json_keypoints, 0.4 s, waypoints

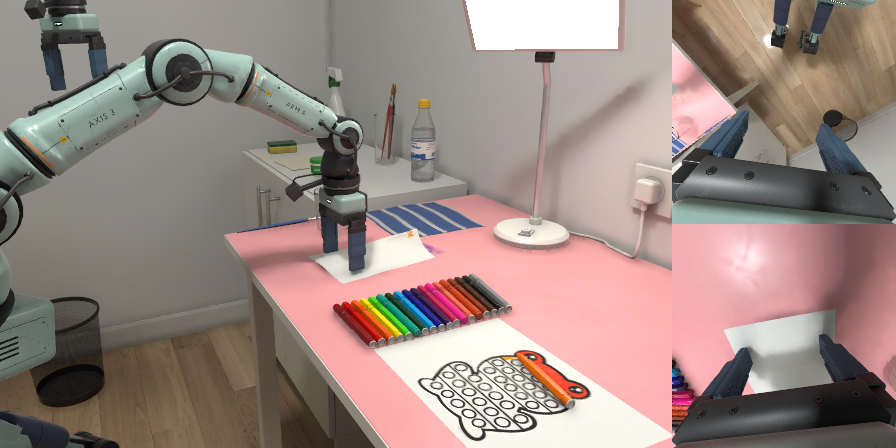R 372 -522 21, 0 0 -100, 66 75 0, 93. L 296 -27 334, 0 0 -100, 0 100 0, 94. Camera -572 -891 425, 88 36 -32, 37 -93 -3
{"right": {"points": [371.6, -521.1, 140.8, 334.0, -564.1, 21.0, 409.1, -479.0, 20.6]}, "left": {"points": [296.0, -27.4, 453.8, 296.1, 29.5, 333.8, 296.1, -84.5, 333.9]}}

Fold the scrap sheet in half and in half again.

{"right": {"points": [371.2, -521.7, 132.9, 333.8, -564.9, 13.1, 408.7, -479.7, 12.7]}, "left": {"points": [296.1, -27.4, 453.8, 296.1, 29.6, 333.8, 296.1, -84.4, 333.8]}}
